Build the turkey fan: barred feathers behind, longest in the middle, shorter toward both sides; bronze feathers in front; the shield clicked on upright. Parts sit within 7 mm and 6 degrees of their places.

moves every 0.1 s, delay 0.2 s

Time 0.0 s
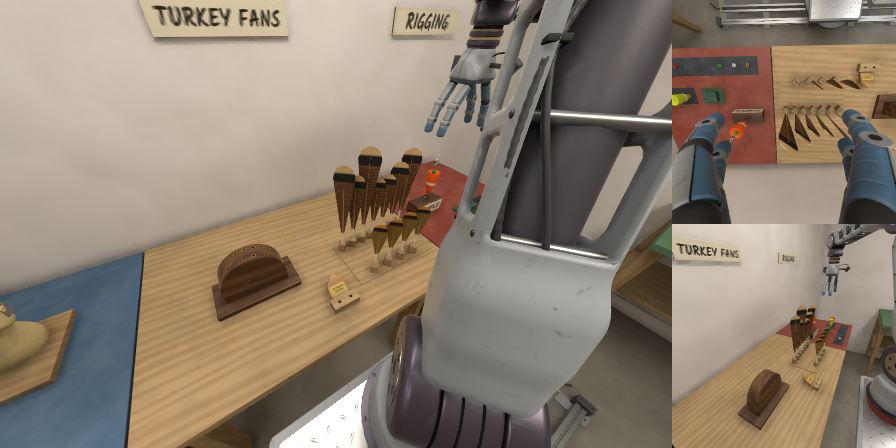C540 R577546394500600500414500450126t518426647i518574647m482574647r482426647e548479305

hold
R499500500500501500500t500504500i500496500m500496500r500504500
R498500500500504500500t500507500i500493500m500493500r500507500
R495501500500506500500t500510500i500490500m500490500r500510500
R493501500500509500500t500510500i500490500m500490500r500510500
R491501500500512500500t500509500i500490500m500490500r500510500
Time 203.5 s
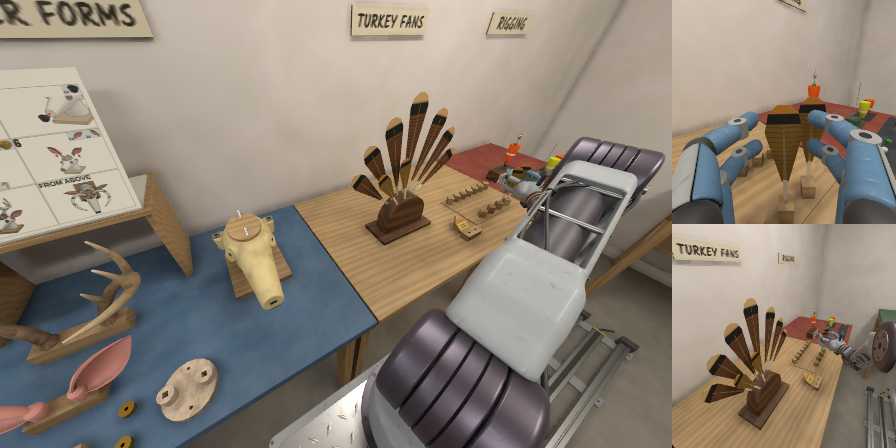C540 R678608443518500598598500482054t519465646i518535647m482535646r482466647e612548333

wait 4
R500501501t500502500i500498500m500498500r500501500
R500501502t500503500i500495500m500495500r500505500
R500502503t500501500i500499500m500499500r500501500
R501501503t500502500i500497500m500497500r500503500
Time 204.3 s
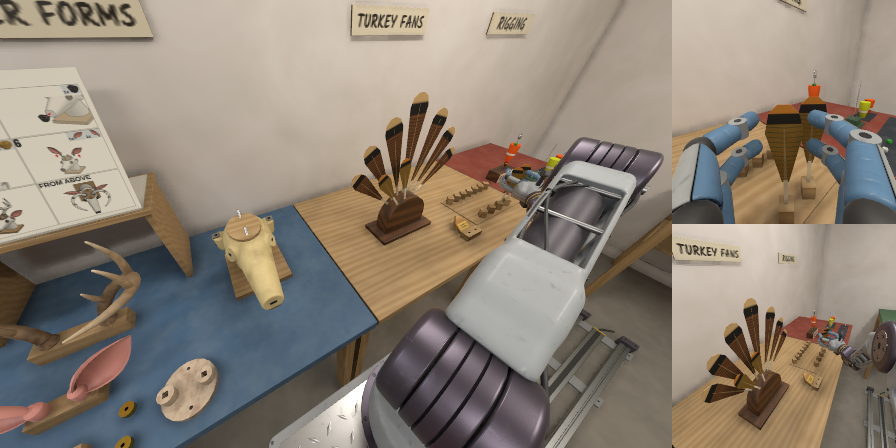C540 R678609443518500598598500482053t519466646i518534647m482534646r482466647e612548334

Rt499500500i500501500m500501500r500499500
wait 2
Rt500503500i500496500m500496500r500504500
Rt500505500i500495500r500505500
Ri500495500m500495500r500505500
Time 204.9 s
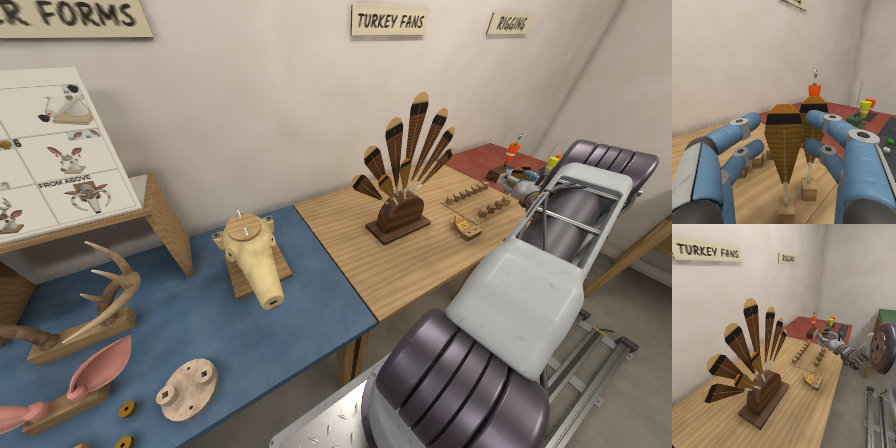C540 R679609444518500598598500482050t518467646i518533647m482533646r482467647e612550334

Rt500505500i500495500m500495500r500505500
Rt500505500i500495500m500495500r500505500
Rt500505500i500495500m500496500r500505500
Rt500501500i500498500m500499500r500502500
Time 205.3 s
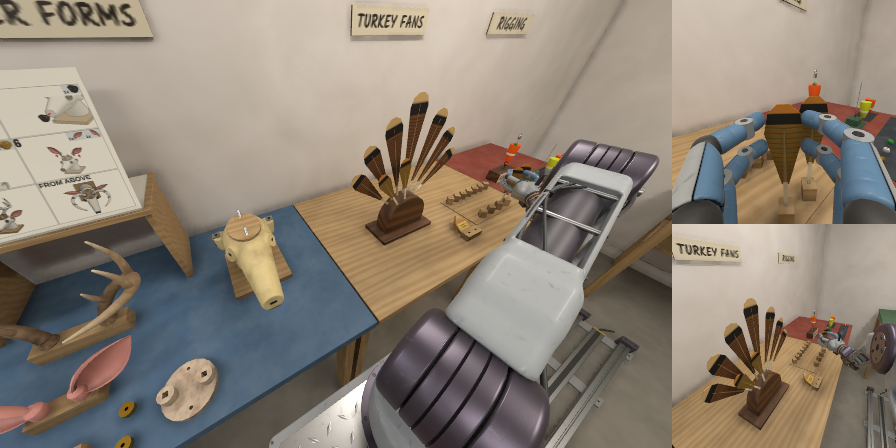C540 R679609444518500598598500482038t518473646i518527647m482527646r482473647e612550334

Rt500504499i500492498m500493498r500507498
Rt500506498i500488496m500489497r500511497
hold
Ri500490497m500491498r500510497
hold
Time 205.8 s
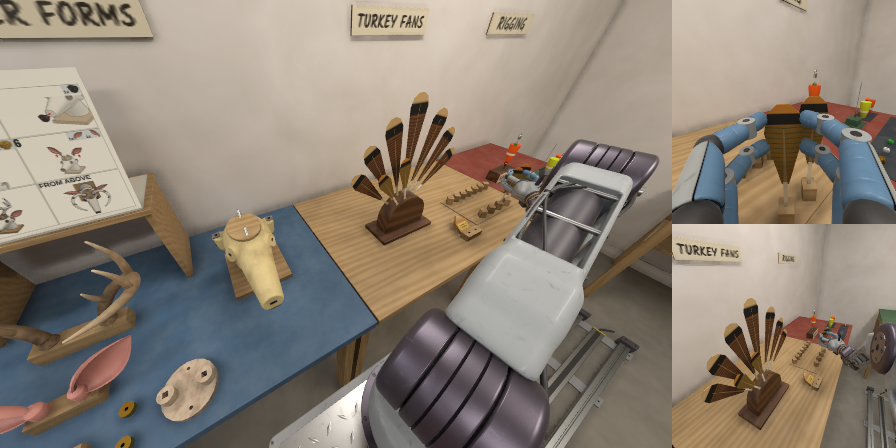C540 R679609444518500598598500482034t518474647i518525647m482525646r482475647e612550334

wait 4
R500498500
R500496500
R500494500
R500492500
R501484500
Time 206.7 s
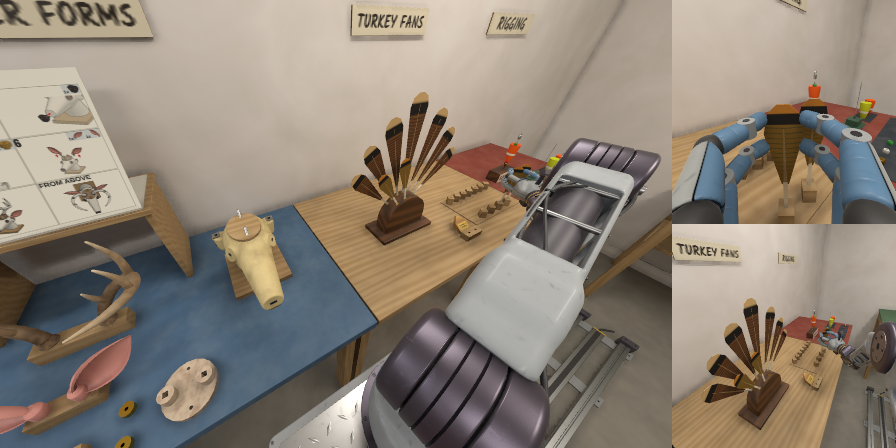C540 R679608444518500598598500482034t518474646i518525646m482525646r482475647e612549334

R501477500
R495471498500499500500
R487471496500497501500
R477474495500495502500
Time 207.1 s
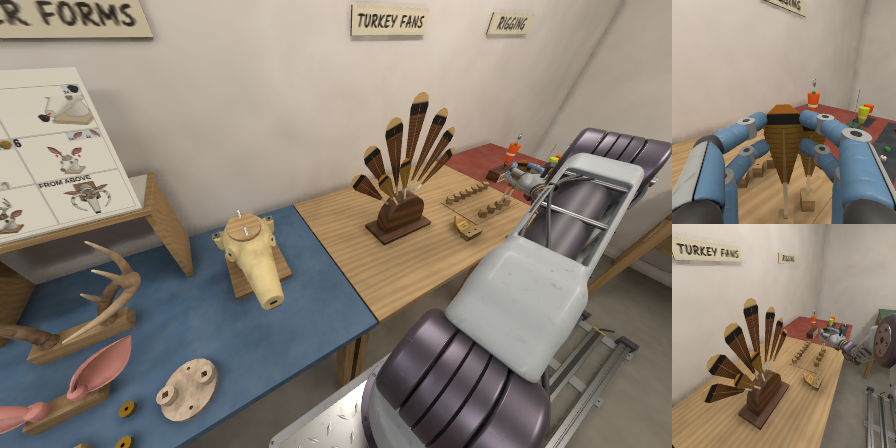C540 R679600444518500598598500482034t518474646i518525646m482525646r482475647e611544333

R470481493499493502500
R466485492499492502500
R466486491499491502500
R466487491499491502500
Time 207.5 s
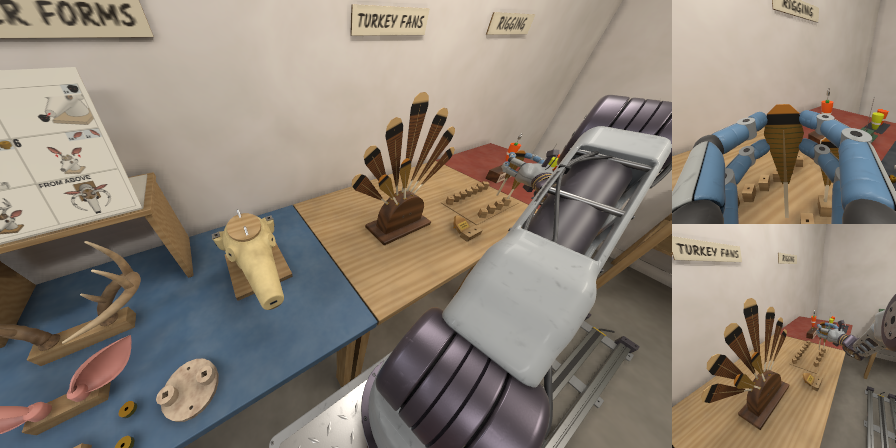C540 R668590442510500600599503490034t518474646i518525646m482525646r482475647e607532330

R468487490500492502500
R467488490500492502500
R466488489499491502500
R464487490499491502500
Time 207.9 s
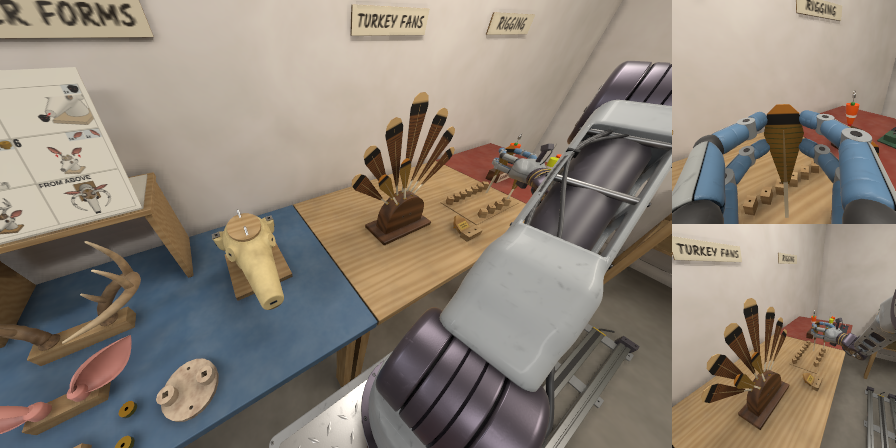C540 R653585438498501600600506502034t518474646i518525646m482525646r482475647e602522327

R464486490500491502500
R464487490500492503500
R464487490499492502500
R464488490499492502500
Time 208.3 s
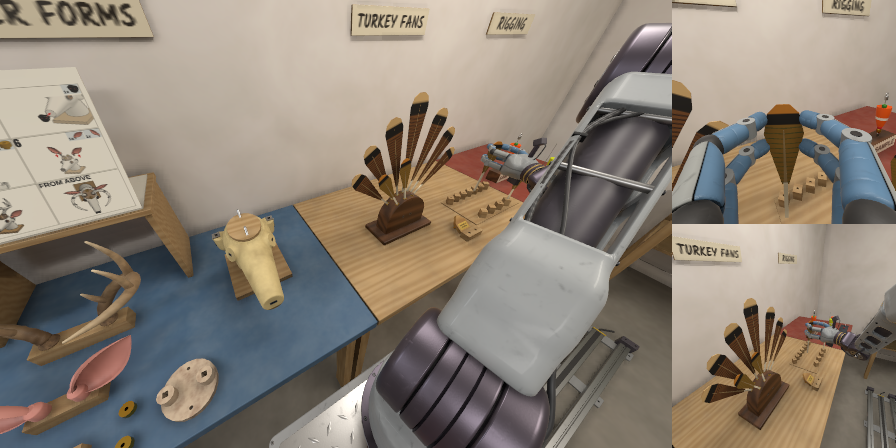C540 R637579433486502599599509514034t518474646i518525646m482525646r482475647e597513324

R465488490499492502500
R466491490500492502500
R465492491500492502500
R466493490499493502500
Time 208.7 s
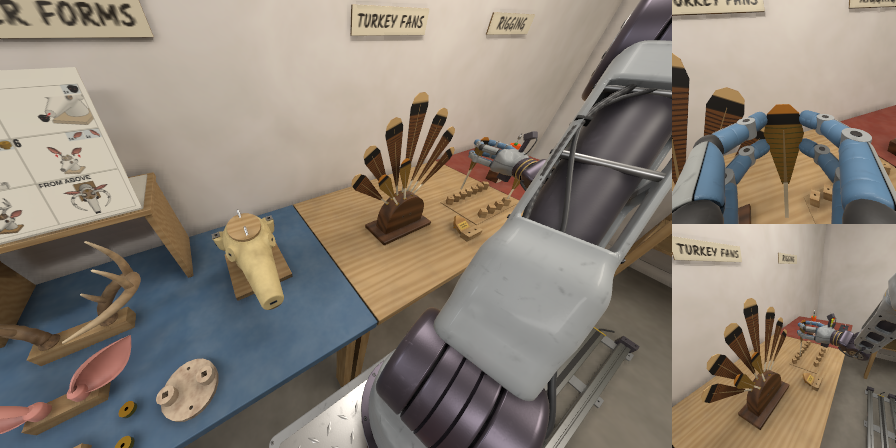C540 R622574429475502597596512524034t518474646i518525646m482525646r482475647e591506322

R465493489499493502500
R465494488500493502500
R464494488500492502500
R464493488500492502500
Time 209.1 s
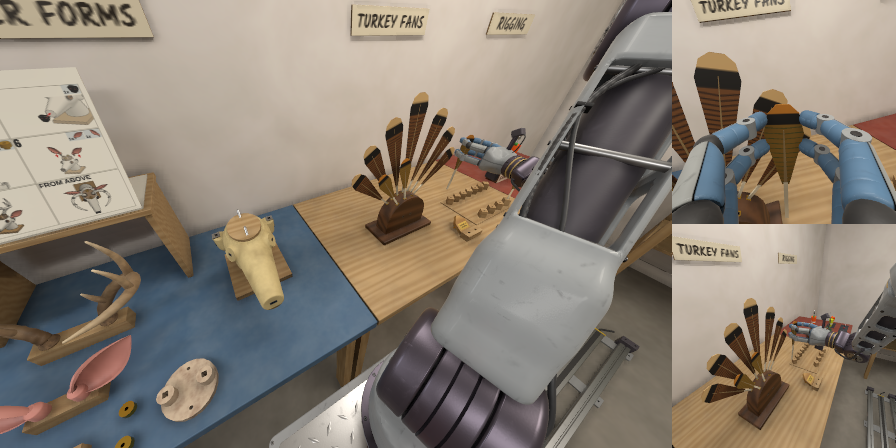C540 R606571424466502594593515534034t518474646i518525646m482525646r482475647e585500319

R464493489499493502500
R464493489499493501500
R465495491500493501500
R471501499500495501500
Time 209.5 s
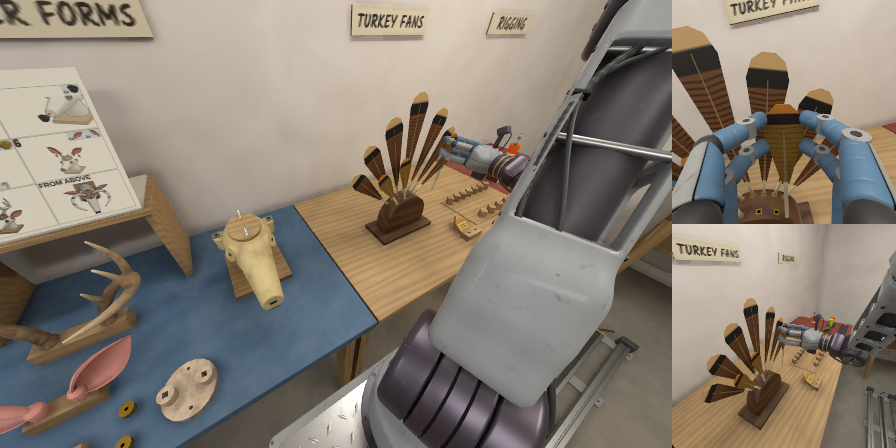C540 R590568419456502590588518543034t518474646i518525646m482525646r482475647e580495317

R478506506500497501500
R487511506
R494512503
R498508501
